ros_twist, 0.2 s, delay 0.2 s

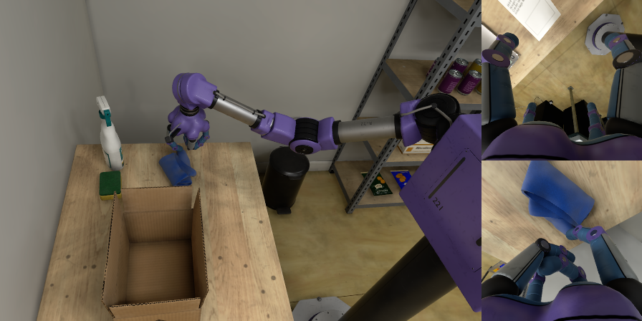R 671 -543 79, 0 -10 -99, 11 -99 10, 0, tips 0 21 147, 25 0 179, 0 -24 103, -25 0 179. L 444 405 299, 0 0 -100, 0 -100 0, 195, tips 0 110 179, 110 0 179, 0 -110 179, -110 0 179. Camera 781 300 940, -24 -64 -73, -97 21 13

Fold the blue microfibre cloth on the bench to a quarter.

right_twist: {linear: {x: 0.000, y: -0.008, z: -0.084}, angular: {x: 0.21, y: 0.04, z: -0.01}}
right_gripper: {position: 0.000}
right_thumb: {thumb_x: 0.000, thumb_y: 0.005, thumb_z: -0.010}
right_index: {index_x: 0.000, index_y: 0.000, index_z: 0.000}
right_middle: {middle_x: 0.000, middle_y: 0.000, middle_z: 0.000}
right_ring: {ring_x: 0.000, ring_y: 0.000, ring_z: 0.000}
left_twist: {linear: {x: 0.000, y: 0.000, z: 0.000}, angular: {x: 0.00, y: 0.00, z: 0.00}}
left_gripper: {position: 0.195}
left_thumb: {thumb_x: 0.000, thumb_y: 0.000, thumb_z: 0.000}
left_index: {index_x: 0.000, index_y: 0.000, index_z: 0.000}
left_middle: {middle_x: 0.000, middle_y: 0.000, middle_z: 0.000}
left_ring: {ring_x: 0.000, ring_y: 0.000, ring_z: 0.000}
